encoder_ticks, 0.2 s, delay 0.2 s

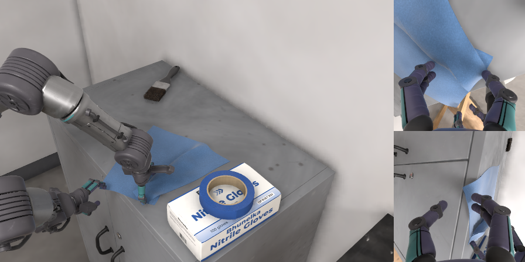R joints 108 -15 46 108 -8 35 -48, 251 171 1, 26 79 -56, 18 53 83, 30, tips 0 -21 96, 8 20 97, -8 20 97. L joints 131 -22 -9 96 3 -38 98, 363 189 24, 0 34 -94, 0 -94 -34, 59, tips 0 35 96, 8 -36 97, -8 -36 97. Torso joints 334. Camera 533 -398 662, -8 78 -62, 99 10 1
3273,1874,2570,3280,1961,2446,1505,30,0,-21,96,8,20,97,-8,20,97,3535,1802,1944,3139,2077,1616,3163,59,0,35,96,8,-36,97,-8,-36,97,334

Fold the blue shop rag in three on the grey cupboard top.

3246,1856,2598,3203,2013,2396,1447,30,0,-21,96,8,20,97,-8,20,97,3530,1799,1941,3138,2076,1616,3165,60,0,36,96,8,-36,97,-8,-36,97,333
